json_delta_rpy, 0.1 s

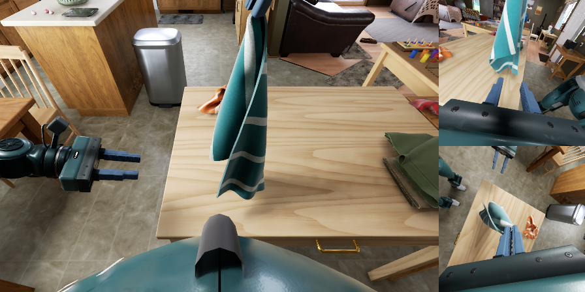R 438 -51 1340, 29 33 -90, 70 57 43, 4. L 386 190 1044, 14 -94 -32, -99 -15 0, 36. Base. Head 0 48. Camera 108 0 1420, 67 0 -74, 0 -100 0

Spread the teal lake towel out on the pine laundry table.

{"right": {"position": {"x": 0.4, "y": -0.3, "z": 0.8}, "rotation": {"roll": 1.2, "pitch": 1.5, "yaw": -3.3}, "grip": 0.06}, "left": {"position": {"x": -1.3, "y": -1.6, "z": -2.5}, "rotation": {"roll": 0.2, "pitch": 0.0, "yaw": 0.5}}}
